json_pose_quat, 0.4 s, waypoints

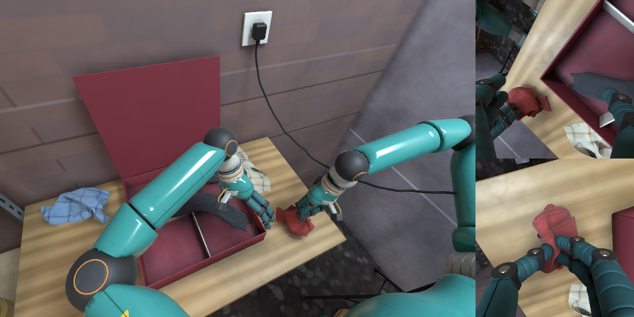R 415 -100 816, 4 18 -98, 21 96 18, 0, tips 0 -10 147, 12 8 147, -12 7 148. L 461 89 881, -31 -22 -93, 76 54 -38, 120, tips 0 70 145, 12 -68 146, -12 -67 146. Base. Camera 224 278 1447, 56 -34 -75, -43 -90 8
{"right": {"position": [0.415, -0.100, 0.816], "rotation": [0.010, 0.105, 0.990, 0.091], "gripper": 0.000, "thumb": [0.000, -0.010, 0.147], "index": [0.012, 0.008, 0.147], "middle": [-0.012, 0.007, 0.148]}, "left": {"position": [0.461, 0.089, 0.881], "rotation": [0.089, -0.451, -0.872, 0.170], "gripper": 0.120, "thumb": [0.000, 0.070, 0.145], "index": [0.012, -0.068, 0.146], "middle": [-0.012, -0.067, 0.146]}, "base": [0.000, 0.000, 0.000]}

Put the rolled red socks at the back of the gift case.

{"right": {"position": [0.427, -0.087, 0.891], "thumb": [0.000, 0.003, 0.141], "index": [0.012, -0.001, 0.143], "middle": [-0.012, -0.003, 0.143]}, "left": {"thumb": [0.000, 0.069, 0.145], "index": [0.012, -0.067, 0.147], "middle": [-0.012, -0.067, 0.147]}}
